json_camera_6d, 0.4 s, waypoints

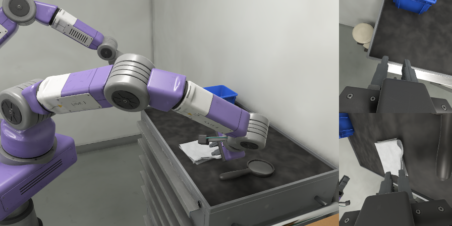R 143 110 856, -23 30 93, 23 94 -25, 14. L -110 -99 1154, 53 63 57, 42 39 -82, 30. Camera 547, -1 -90 -44
{"right": {"position": [0.143, 0.110, 0.856], "rotation": [0.947, -0.155, 0.280, 0.228, 0.941, -0.250], "gripper": 0.014}, "left": {"position": [-0.110, -0.099, 1.154], "rotation": [0.739, -0.671, 0.054, 0.416, 0.392, -0.820], "gripper": 0.030}}

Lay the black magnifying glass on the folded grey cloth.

{"right": {"position": [0.167, 0.114, 0.843], "rotation": [0.944, -0.188, 0.272, 0.303, 0.820, -0.486], "gripper": 0.030}, "left": {"position": [-0.110, -0.099, 1.154], "rotation": [0.740, -0.670, 0.055, 0.416, 0.392, -0.820], "gripper": 0.030}}
